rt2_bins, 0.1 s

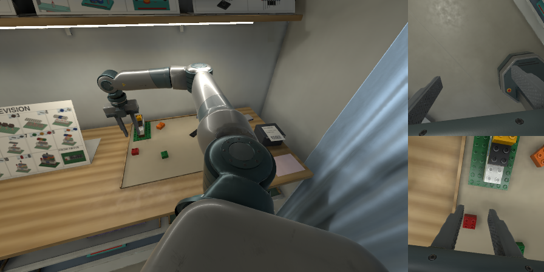R 589 -512 100, 0 -1 -100, -83 -56 0, 45. L 495 489 425, 0 0 -100, 0 -100 0, 128. Base. Head -72 41. Camera 80 -80 578, 22 -72 -66, -95 -30 0

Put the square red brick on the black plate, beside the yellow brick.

0 126 134 120 128 128 128 158 128 128 128 128 128 128 0 128 128 128 128 128
